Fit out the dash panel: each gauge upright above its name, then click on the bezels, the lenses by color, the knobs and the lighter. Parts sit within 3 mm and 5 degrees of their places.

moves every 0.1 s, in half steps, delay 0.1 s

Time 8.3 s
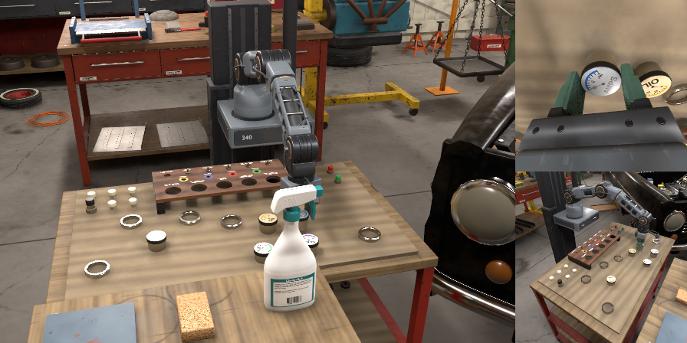C525 R530690578500600500409500458051e513608655

R445442529500530500500
R421452544500540500500
R405468554501550499500
R402482556501554499500
R399492556500556500500
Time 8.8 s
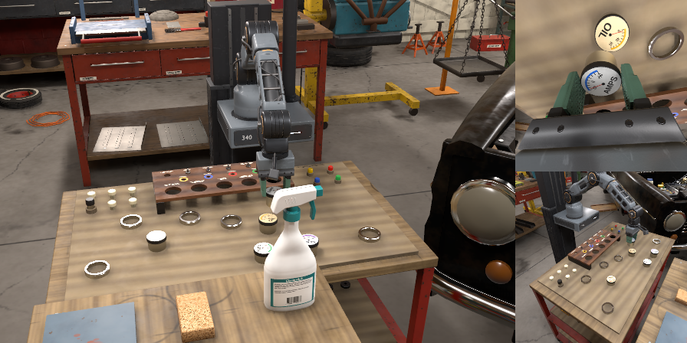C525 R511678588500600500400500493051e505589662

R399498556501558501500
R399500556501558501500
R401500555500558500500
R401498555500556500500
R403498555500552500500
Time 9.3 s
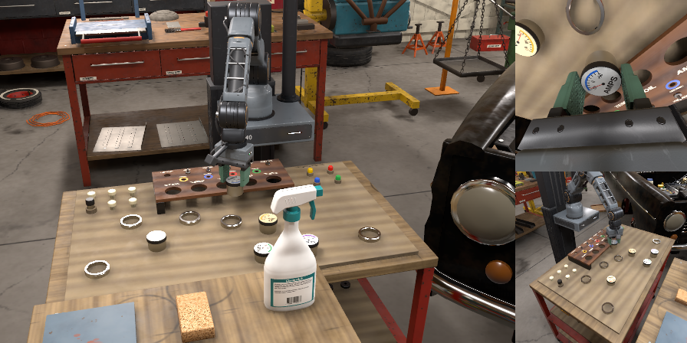C525 R483677603500600500411500546051e492577671

R411500551500542500500
R421500544500534500500
R437502535501524501500
R451506527501516501500
R470508517
